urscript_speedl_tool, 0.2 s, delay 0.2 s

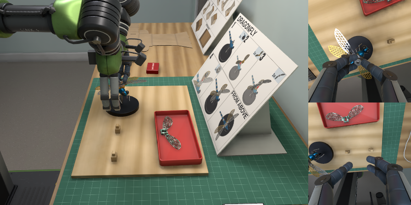R -104 385 605, 0 100 0, 3 0 -100, 32, tips 0 -25 145, 12 24 147, -12 24 147. L -110 427 789, 0 100 0, -38 0 -93, 6, tips 0 11 144, 12 -13 146, -12 -12 145. Base. Camera 544, 0 54 84, 100 0 0

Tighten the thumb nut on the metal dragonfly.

speedl(in_tool([0.000, 0.000, 0.000, 0.00, 0.00, 0.00]), a=5) # right
rq_move(189) # right
set_thumb([0.000, 0.000, 0.000]) # right
set_index([0.000, 0.000, 0.000]) # right
set_middle([0.000, 0.000, 0.000]) # right
speedl(in_tool([0.000, -0.002, 0.000, 0.00, 0.00, 0.68]), a=5) # left
rq_move(255) # left
set_thumb([0.000, 0.000, 0.000]) # left
set_index([0.000, 0.000, 0.000]) # left
set_middle([0.000, 0.000, 0.000]) # left
set_base([0.000, 0.000, 0.00])
